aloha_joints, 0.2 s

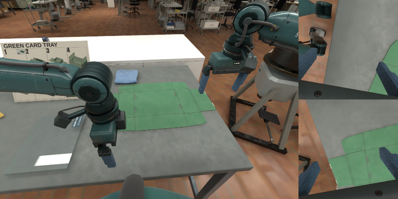R joints 105 57 -92 103 -81 97 -134, 453 -279 220, 3 0 -100, 0 100 0, 110. L joints 103 31 -99 124 98 -82 2, 331 74 142, 0 0 -100, 100 0 0, 110. Torso joints 375. Base. Head -6 41. Camera 113 -8 491, 75 -7 -66, -10 -100 0
[1.805, 0.537, -1.734, 2.166, 1.713, -1.428, 0.032, 1.00, 1.841, 1.001, -1.607, 1.798, -1.411, 1.701, -2.336, 1.00, 0.375, 0.000, 0.000, 0.000, -0.099, 0.721]

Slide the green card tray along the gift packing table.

[1.805, 0.538, -1.734, 2.166, 1.714, -1.427, 0.030, 1.00, 1.772, 0.905, -1.625, 1.683, -1.474, 1.623, -2.362, 1.00, 0.375, 0.000, 0.000, 0.000, -0.100, 0.721]
